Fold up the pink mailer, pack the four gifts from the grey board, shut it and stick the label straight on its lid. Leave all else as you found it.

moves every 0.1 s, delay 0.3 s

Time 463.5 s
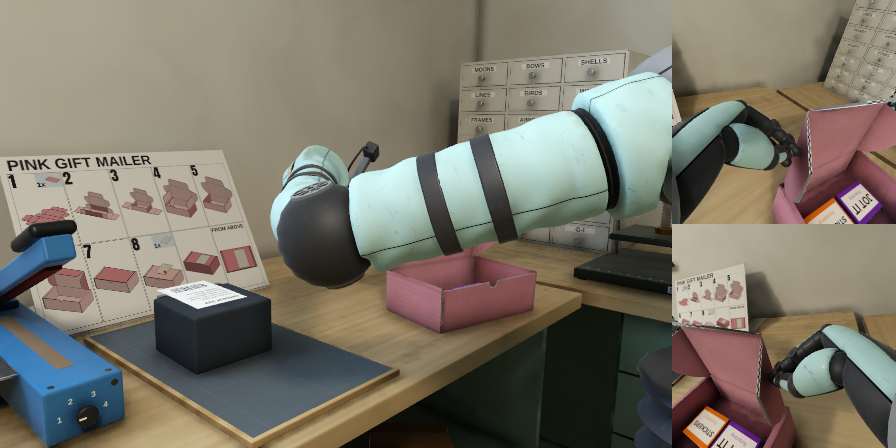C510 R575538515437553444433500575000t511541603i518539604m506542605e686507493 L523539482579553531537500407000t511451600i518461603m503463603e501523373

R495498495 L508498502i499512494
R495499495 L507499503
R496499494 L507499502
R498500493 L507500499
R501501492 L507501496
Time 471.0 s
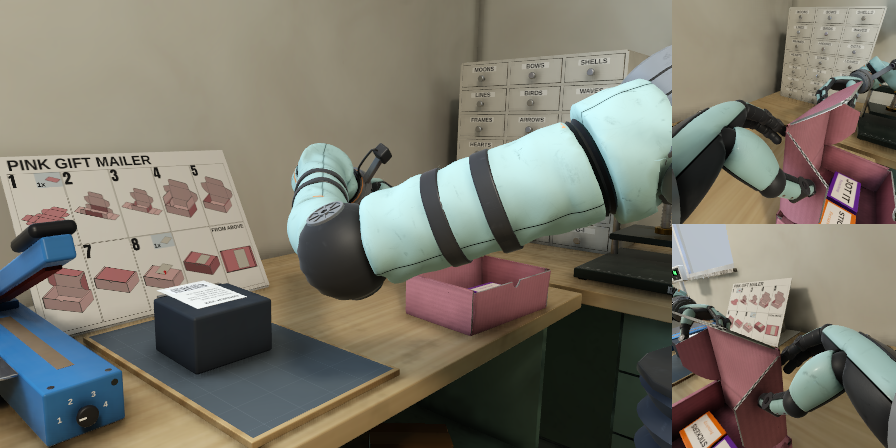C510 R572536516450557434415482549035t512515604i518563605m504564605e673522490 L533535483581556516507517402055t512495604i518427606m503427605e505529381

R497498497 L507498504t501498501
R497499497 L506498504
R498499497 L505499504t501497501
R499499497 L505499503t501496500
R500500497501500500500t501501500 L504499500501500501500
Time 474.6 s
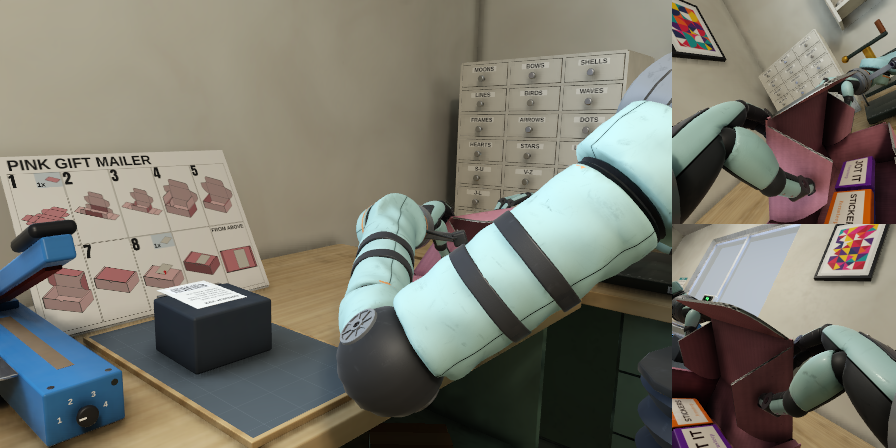C510 R580546501421554470440422518035t513515605i518563605m504564605e685555468 L549547474547568556484569430053t512494605i518427605m503429605e516551363

R502504497 L503504497505500504500
R500501498501500501500
hold
Rt500501500
Ri500499501
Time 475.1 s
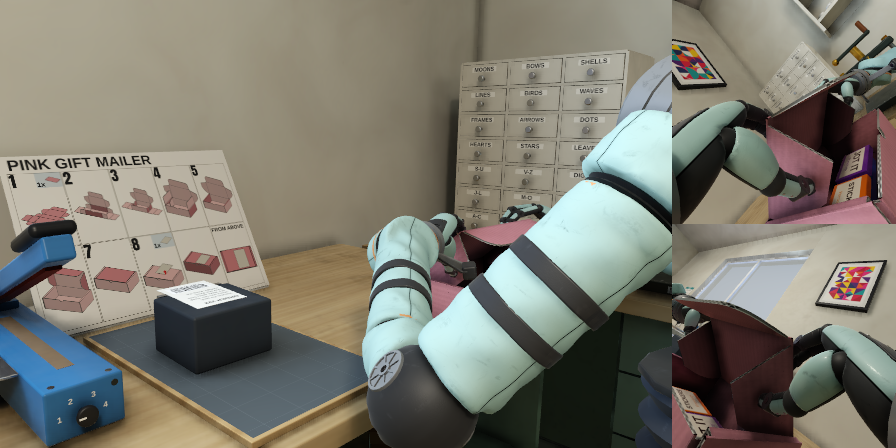C510 R582549499416548477449414507035t512515604i518563605m504564605e683560462 L550550472540565565476576439053t512494605i518427605m503429605e521556360

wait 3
R502499501t500498500i500502499m500502500 L499499499
R505499502t500492500i500508499m500507500e503497504 L498499497
R506498503t500484500i500515499m500513500 L497499496
R507497504t501483500i500513500m500511500 L498499496
R507495505t501486499i500507500 L499499497
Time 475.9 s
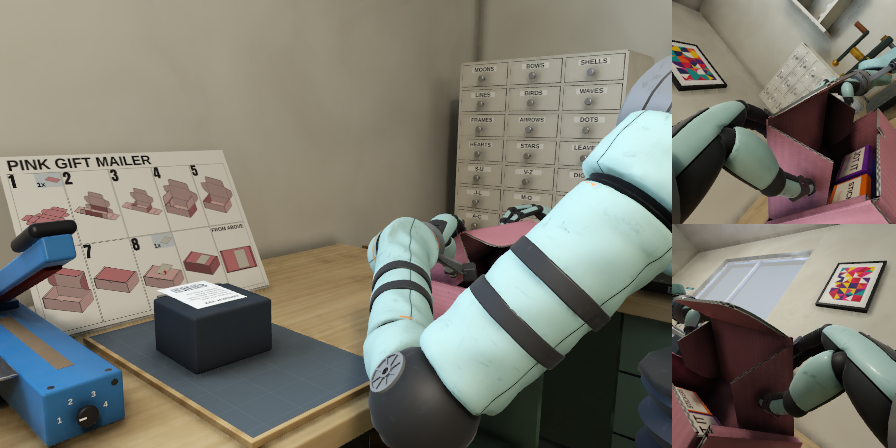C510 R582550500416548476449414507037t513515604i518564606m504564605e684560463 L550550472541565565476576439053t513494605i518427605m503429605e521556359

R507493505t501495499i500501500 L499500498
R507491505t500502500 L500501498t501500500
R508489505500500499500t500505500 L501502499
R507486503500504495500 L501503499
R505483499499508491500 L500503499
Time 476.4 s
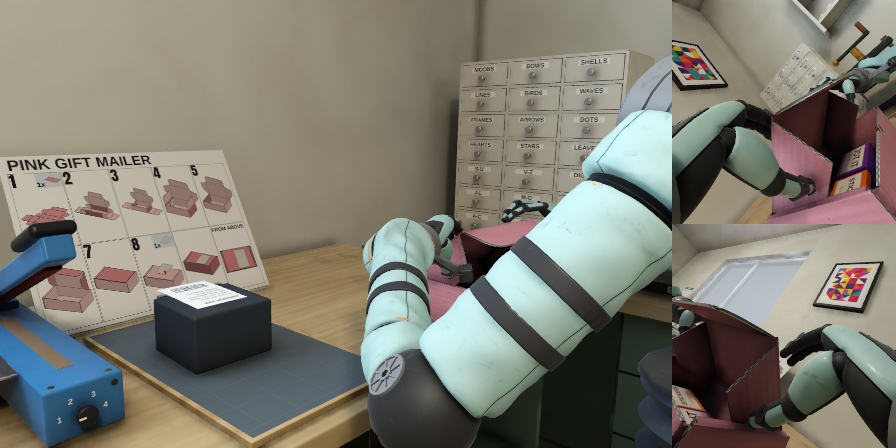C510 R586548503416548476449414508066t513497604i518577605m503576605e686558464 L548550470541565565476576439053t512494605i518426605m503429605e521556358

R504481497499510489500 L500502499
R504480497499511489500 L501502499
R504480496499511489500 L501502500
R503482495499510488500 L501502500
R499484489499509488500
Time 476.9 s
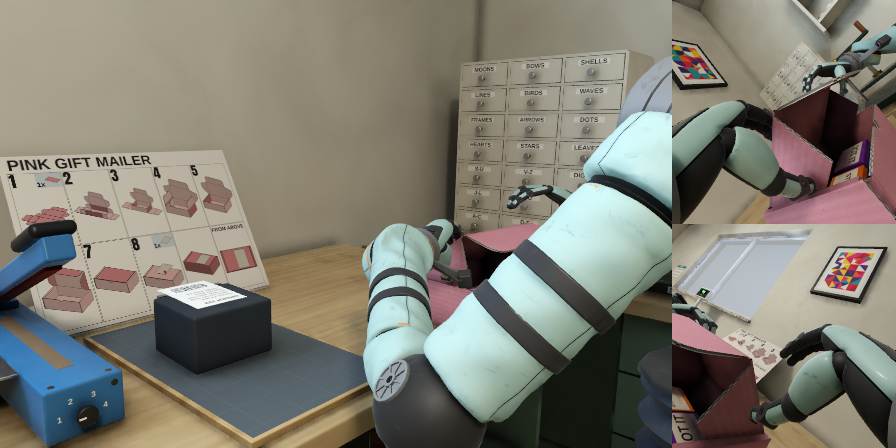C510 R589540504421560486438423516062t513502604i518577605m504576605e699547471 L548552470541565565476576439053t513494605i518426605m503429605e522557358

R495486484499510488500e501473514 Lt500501500
R493486484499511489500e489494508
R492486486499512489500e481501508
R492486487498512488500e476498511
R492487487498511488500
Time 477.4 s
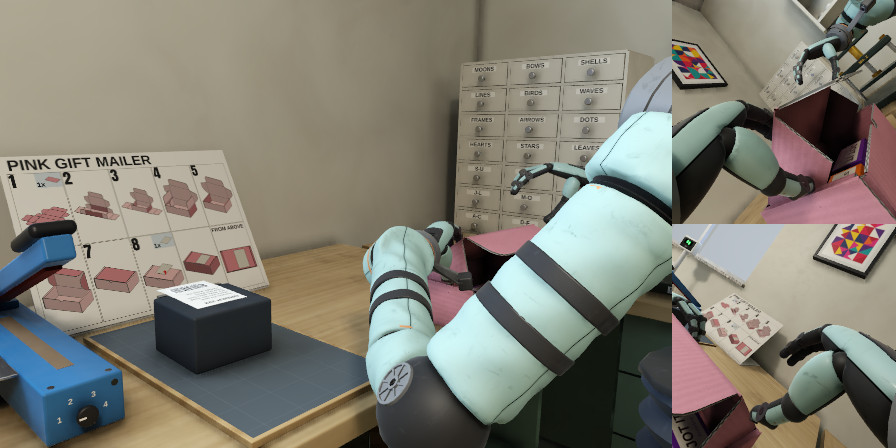C510 R589532499435576499427439530062t513502604i518577605m504576605e704530481 L548553470541565565476576439052t513493605i518426605m503429605e522557358

R490493485499510488500
R488499484499510489500
R487501484499510489500
R487502484499510489500
R488502484499510489500
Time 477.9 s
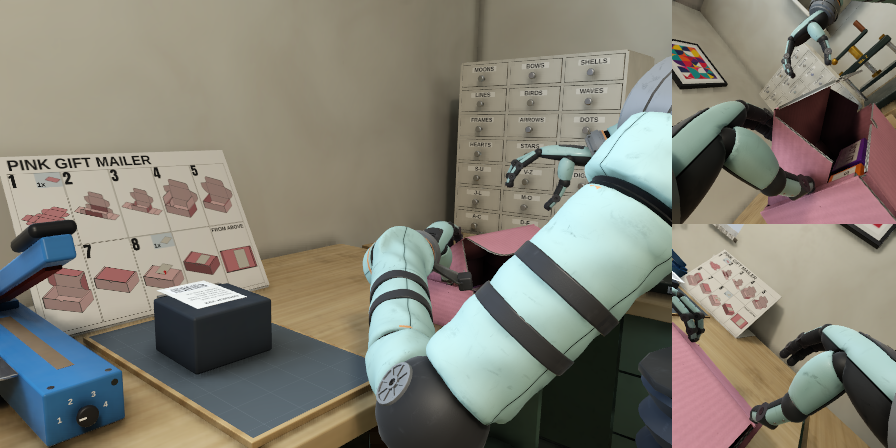C510 R584528491455589509424456547062t513502604i518577605m504576605e688527487 L548553470541565565476576439052t513493605i518426605m503429605e522557358

R488505484499509489500
R486513481499509488500 L501500500
R485519478499510489500
R491513485500506494500
R498503495
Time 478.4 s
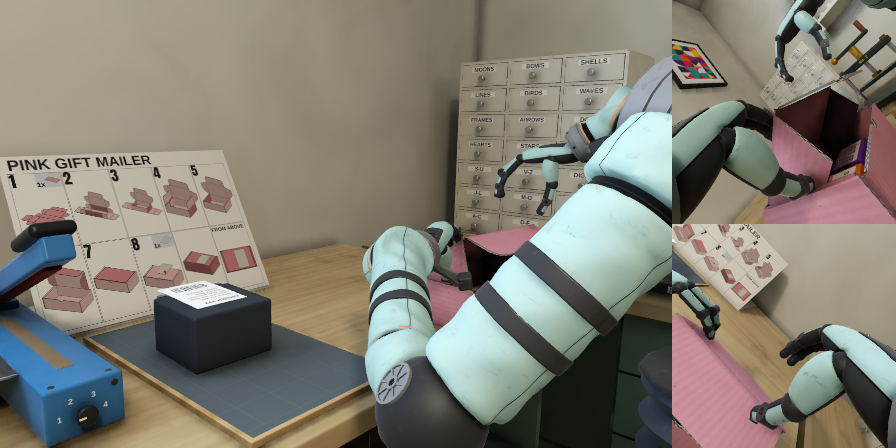C510 R577531483476596513427473562062t513502604i518577605m504576605e667522490 L548553470541565565476576439052t513492605i518426605m503429605e522557358

hold
R502498500500500500500
hold
hold
hold
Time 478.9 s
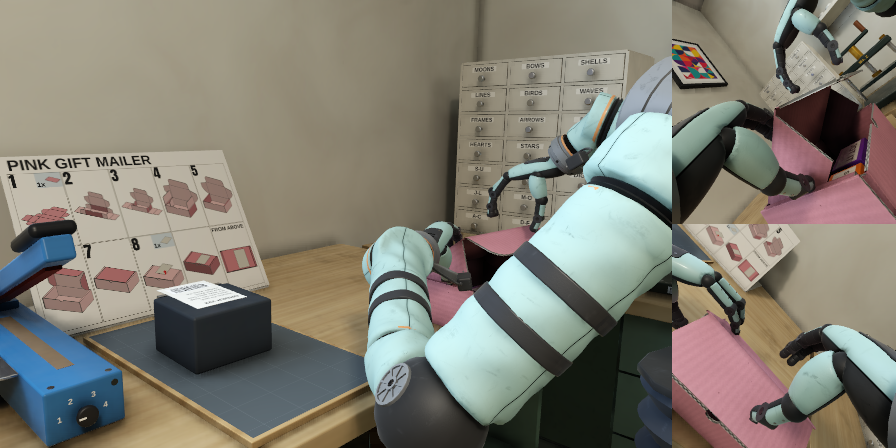C510 R574536478485598515429479568062t513502604i518577605m504576605e660522489 L548553470541565565476576439052t513492605i518426605m503429605e522557358

hold
R501499500
R501499501
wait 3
R502505499
R503510499
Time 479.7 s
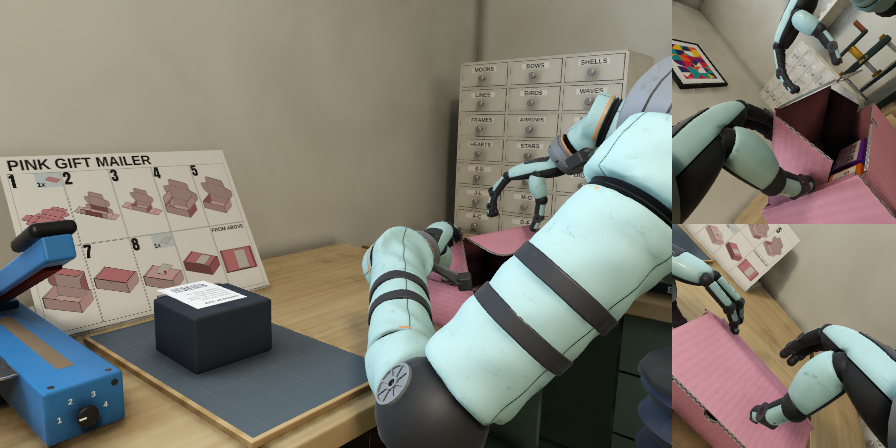C510 R574536478485598515429479568062t513502604i518577605m504576605e660522489 L548553470541565565477576439052t513492605i518426605m503429605e522557358

R501510500 L501501500
R500508502
R500507502
R499507502
R499507502
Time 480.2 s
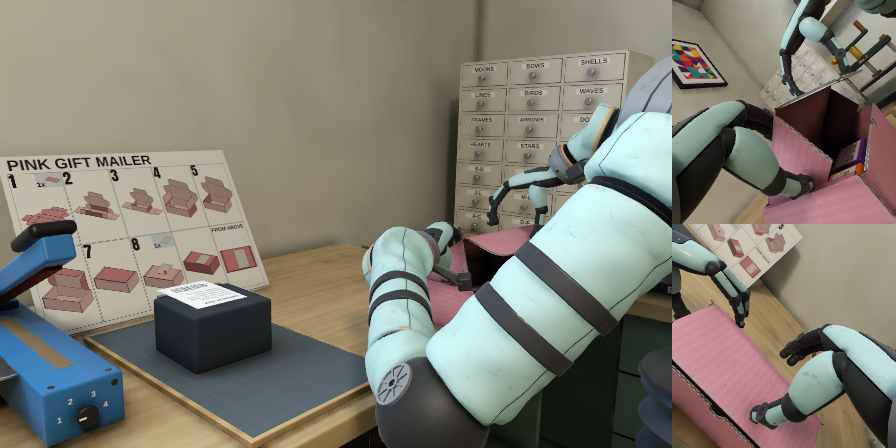C510 R574541478485598515429479568062t513502604i518577605m504576605e662525488 L548553470541565565476576439052t513492605i518425605m503429605e522557358

R498507503
R497508504
R497507504t499501501
R497506505
R496506505 Lt499503500
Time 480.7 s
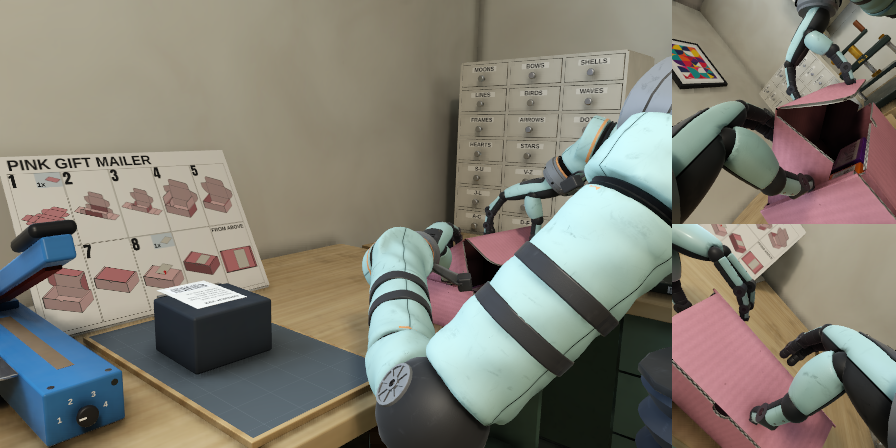C510 R573546480485598514429479568063t513501604i518577605m504576605e662527487 L548553470541565565476576439051t513491605i518426605m503429605e522557358

R496506505
R497505505t499504500 Lt499503500
R497504505
R497503504
R498502503t500505500
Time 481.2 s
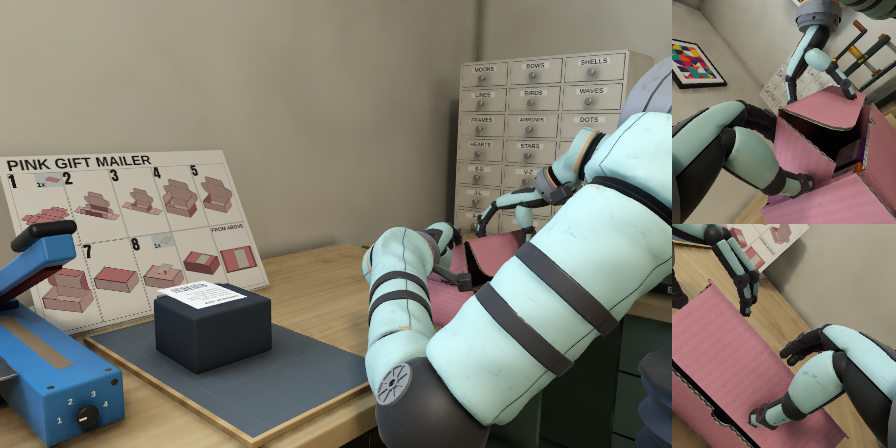C510 R571549483485598514429479568064t513500605i518577605m504576605e662529486 L548553470541565565476576439050t513491605i518428605m503429605e522557358

R499501503 L501500500
R500501502
Rt500505501
hold
Rt500505501
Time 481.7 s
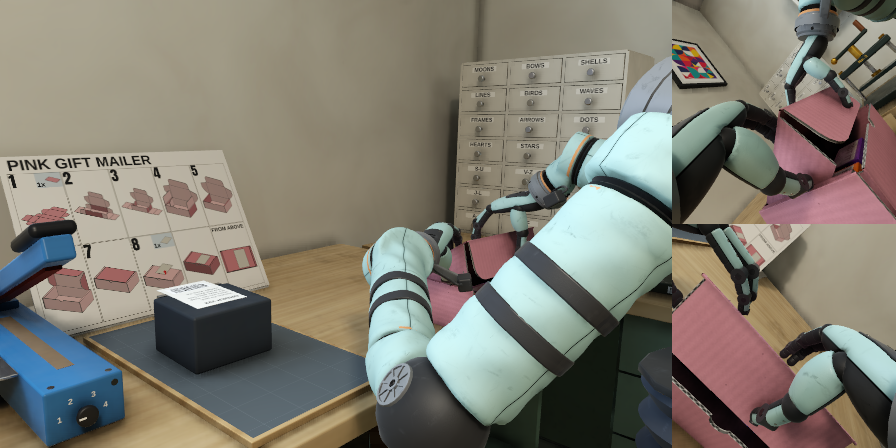C510 R569551484485598514429479568063t512501604i518577605m504576605e662529486 L548553470541565565476576439049t513490605i518428605m503429605e522557358

hold
hold
hold
R501500500t500504500i500498500m500499500
R501501499t501507500i500496500m500497500
R501503498
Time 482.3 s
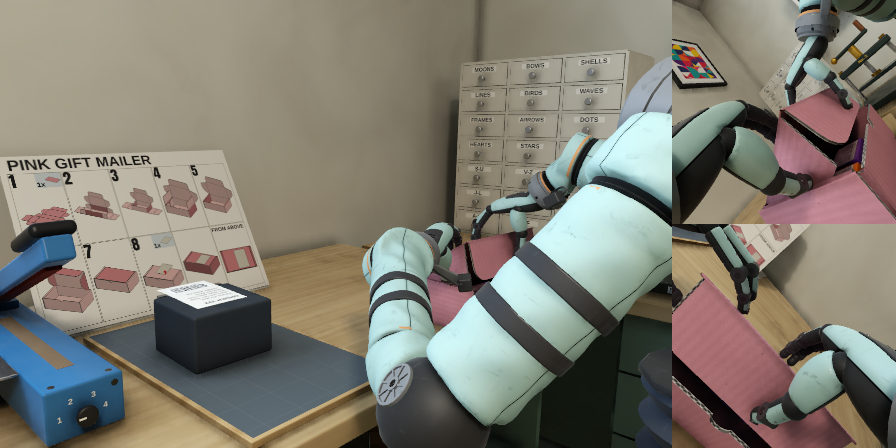C510 R569551484485598514429479568062t512502605i518577605m504576605e662529486 L548553470541565565476576439049t513490605i518428605m503429605e522557358

R501504498501500500500i500495500
R501504498502500501500i500496500m500497500
R501504498502500502500t500504500i500497500m500498500 Lt500505500i500498500m500498500
R501504498503500502500t500503500i500498500 Lt500506500
R501504498503500502500t500502500i500499500 Lm500498500
R501504498502500503500m500499500 Lt500507500
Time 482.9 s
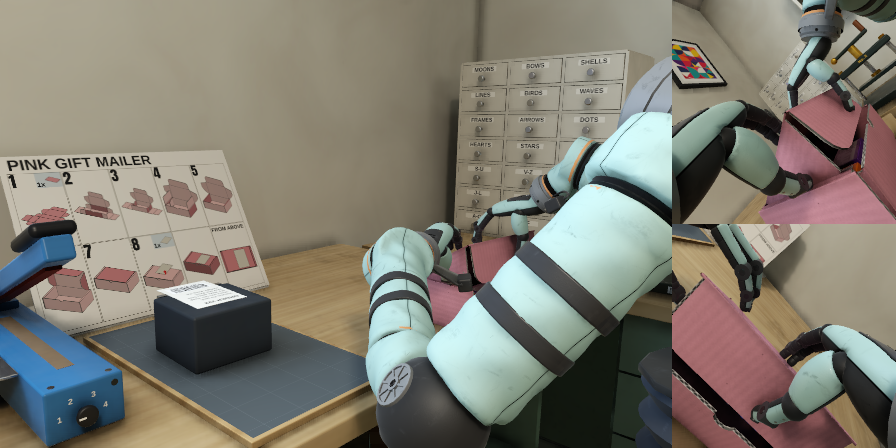C510 R570552484484597517430477567060t512503605i518575605m503576605e663531486 L548553470541565565476576439048t513490605i518429605m503429605e522557358

R501504498502500503500t501502500 Lt500508500
R501504498503500502500i500499500 Lt500509500
R501504498502499501500t501502500
R501502499501499501500 Lt500510499
R500501499
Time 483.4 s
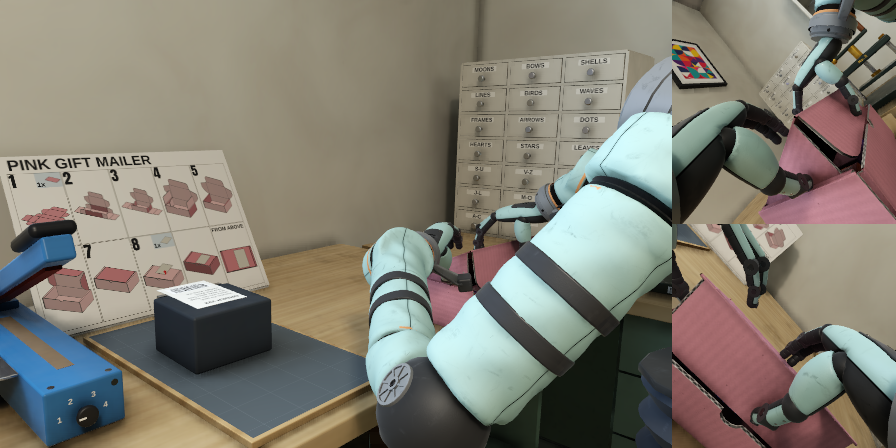C510 R570554483479595522432469566062t512501604i517576605m503576605e665534484 L548553470541565565476576439050t513491605i518427605m503427605e522557358

Lt500511499
Rm500499500 Lt501511499
Ri500499500 Lt501512499
hold
Lt501512500
Lt501513499
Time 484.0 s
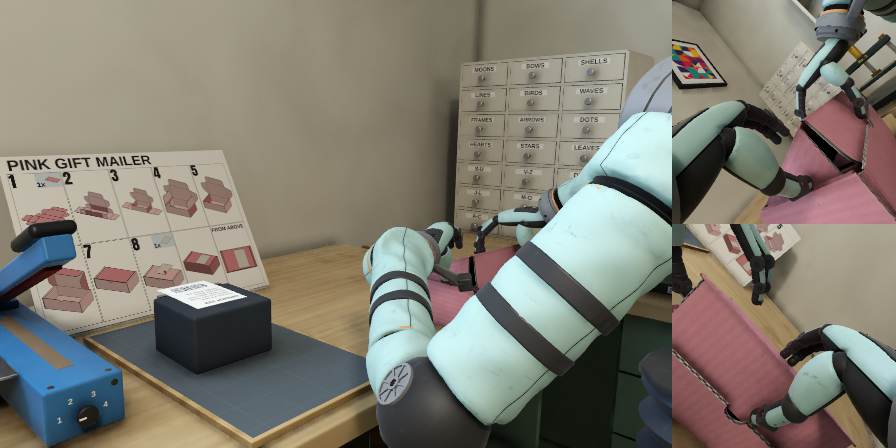C510 R570555483477594524431467565063t512500604i517576605m503576605e665534484 L548553470541565565476576439052t513492604i518427605m503427605e522557358

hold
R500500499498500499500
R501500499497500498500 Lt501513499
R501500499496500496500t500502501
R500501499495500495500
R500502499494500495500 Lt501512499
R501502499494500495500t500503500
R501501499493500494500t500505500i500497501m500497501 Lt501512498
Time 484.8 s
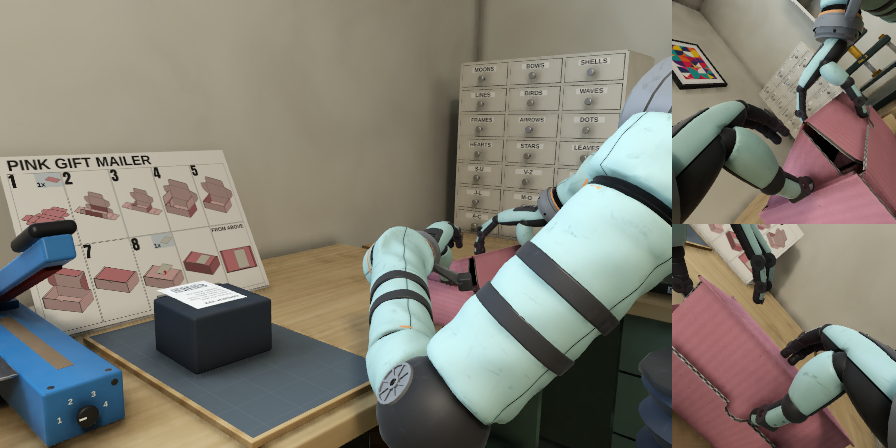C510 R571555483481596520430472566064t513500604i517577605m503577605e664533485 L548553470541565565476576439052t513493604i518427605m503427605e522557358

R501501499493500494500t500500499i500500501m500500501 Lt501511498
R501501499494500494500t500499500
R501500499493500495500t500498500i501501500 Lt501510498
R500500499493500495500i501501500m500499500 Lt501509499
R500501499494500495500 Lt501509499
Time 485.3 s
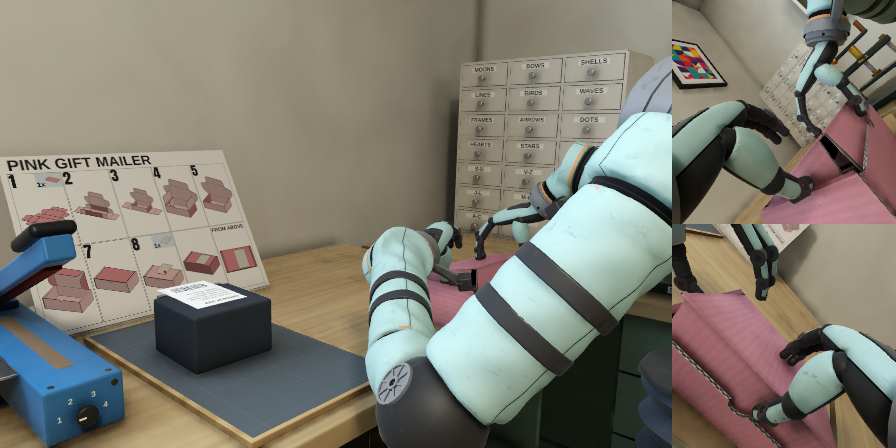C510 R571556483490599509429487569060t513504604i517576606m503577605e662531485 L548553470541565565476576439052t513492603i518427605m503427605e522557358

R501502499495500496500 Lt501510499
R501501499496500496500
R501501499496500497500m501498501 Lt501511499
R501501499497500497500m501497501 Lt501511499
R501501499498500498500 Lt501511499
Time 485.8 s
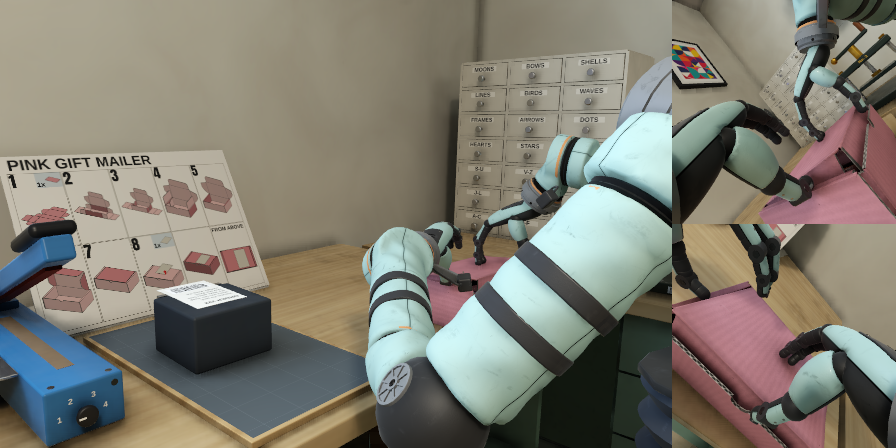C510 R571557482499600499428500569062t513502605i518577606m503578605e659528486 L548553470541565565476576439052t513492602i518427605m503427605e522557358

Lt501512499
hold
Rm500496500 Lt500512499
hold
hold
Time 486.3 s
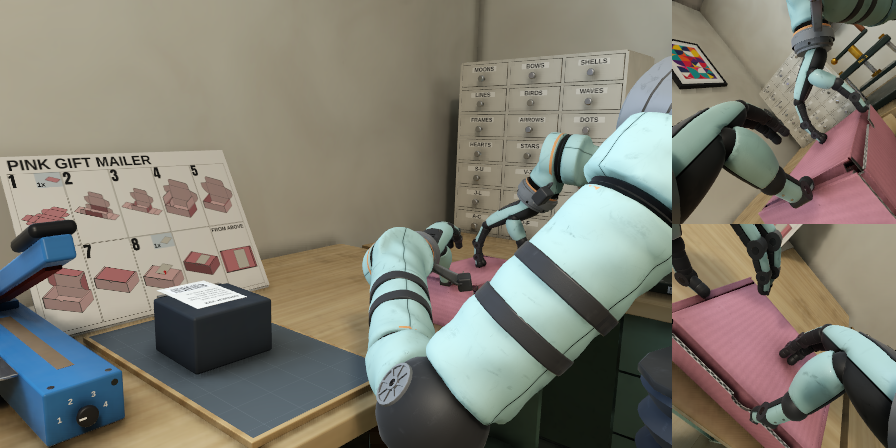C510 R571557482502600496428504569062t513502605i518577606m504577605e659528486 L548553470541565565476576439054t513494602i518427605m503427605e522557358

hold
R501501499
hold
R501502498
hold
Rm500497500 Lt499511498
R502502499
hold
R501501499 Lt499512499
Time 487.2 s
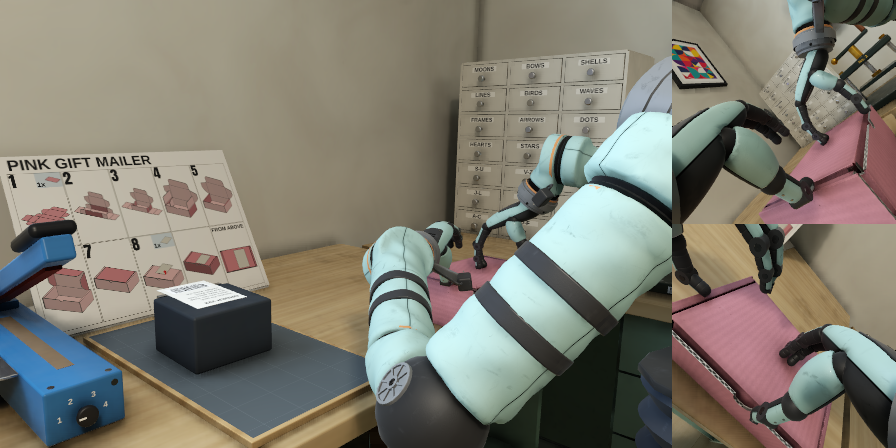C510 R571557482502600496428504569062t513502605i518577606m504576605e659528486 L548553470541565565476576439054t513494602i518427605m503427605e522557358

R501501499
hold
R501502499 Lt499510499
Lt499512499
R501501498m499498501 Lt499510499
R501502498 Lt499512499
Lt499510499
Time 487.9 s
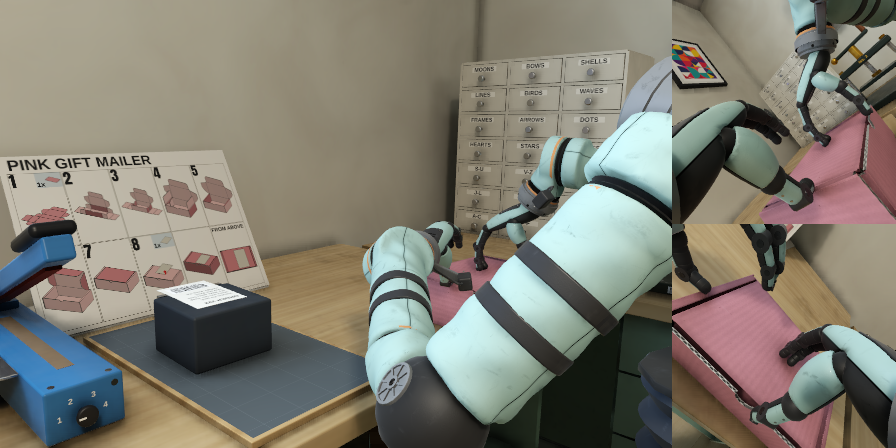C510 R571558482502600496428504569061t513502605i518577606m504576605e659529486 L548553470541565565476576439055t513495601i518427605m503427605e522557358

R500499500500500500500 L500499500t499511499
Lt499510499
R501499499m500499500 Lt498511499
Lt498509499
Rm501500500 L501500499t497510499
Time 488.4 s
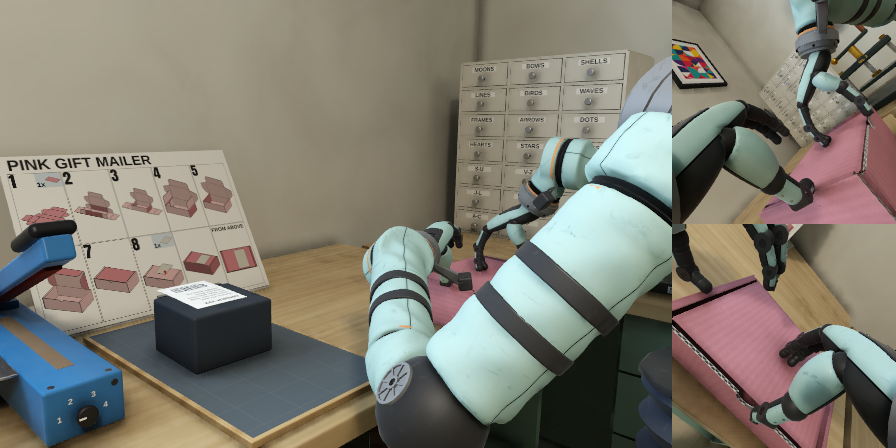C510 R571558482501600496428503569061t513502605i518577606m503575606e659529486 L548553470541565565476576439056t513496602i518427605m503427605e522557358

Rm501501500 L501500499t498509499
R501499500499500499500 Lt497510499
R501498500 L500499499t498509499
R501496499 L500497499t498510498
R500493499m500501500 L500495499t498508498
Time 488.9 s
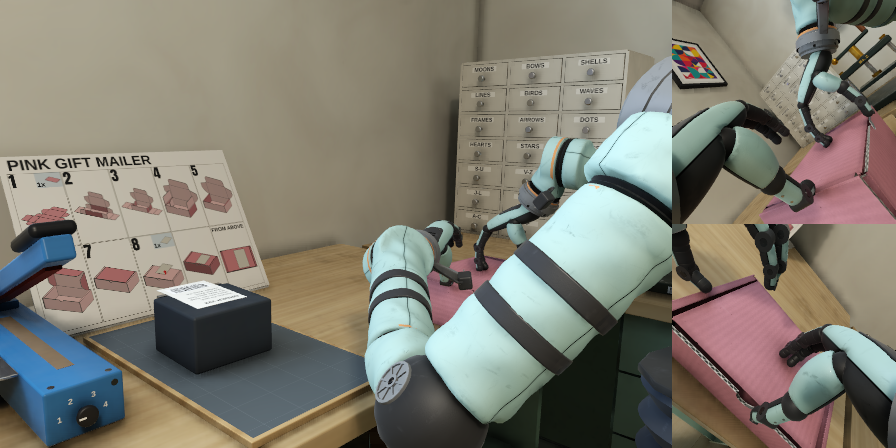C510 R571558482502600495428505569061t513502605i518577606m504575605e659529486 L548553470541565565476576439056t513497602i518427605m503427605e522557358

R500491500 L500492499t498508498
R502488500 L499487498t499499501
R504483500 L499483497500500500500t501493504
R507482502502497502500 L499483496496497499500t502490504
R509486504504492505500 L500485494491493497500t502491502
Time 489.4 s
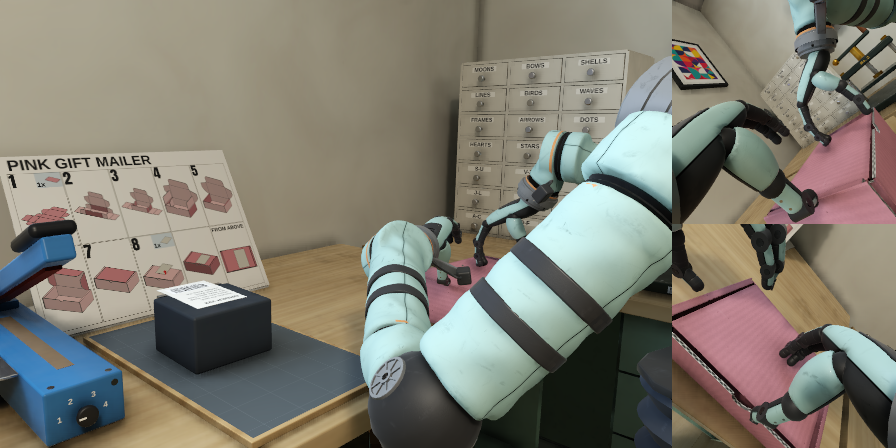C510 R572555482502600495428505569062t513502605i518577606m504576605e658526487 L548549470541565565476576439065t511505600i518427605m503427605e520555358

R511488506504490506500 L501487493488491495500t501495501
R512487507505490506500 L501487493487491495500
R513487507505489506500 L500487493487491495500
R512487507505489506500 L499488493487490495500
R512487507505490506500 L500487493487490495500
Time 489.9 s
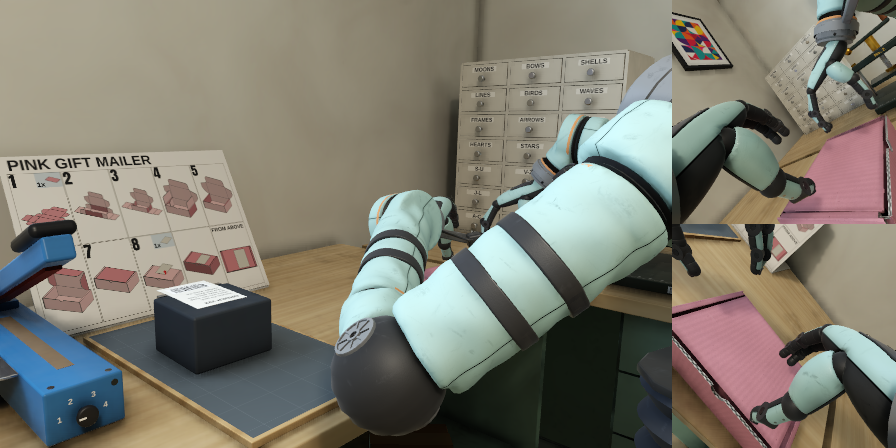C510 R576547485494600502419494559062t513502605i518577606m504576605e667525489 L547542467537573558489565425054t513494604i518427605m503427605e513547356

R512487506505490506500 L501487493487491495500
R509491504503493505500 L500491495491494497500
R504496501501497502500 L500496498
hold
hold
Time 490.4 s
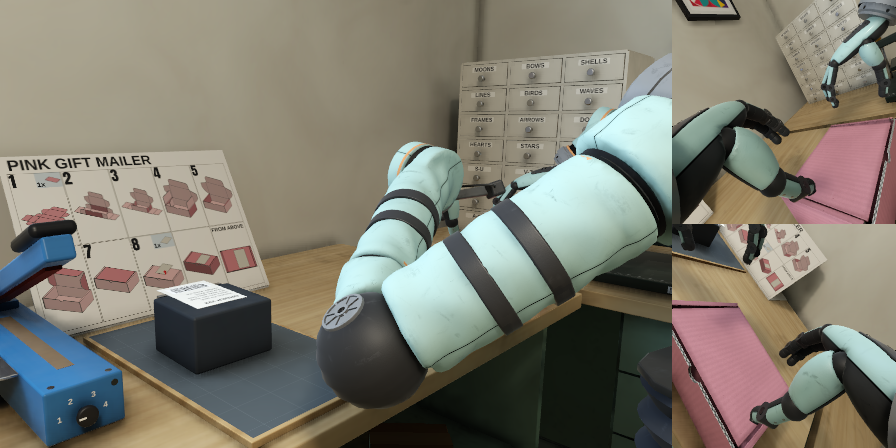C510 R581541489482598508411480542062t513502605i518577606m504576605e679526489 L546537463535582546508547412054t513494604i518427605m503427605e510543359

L501498499
hold
B501501501
B508506508
B519513518
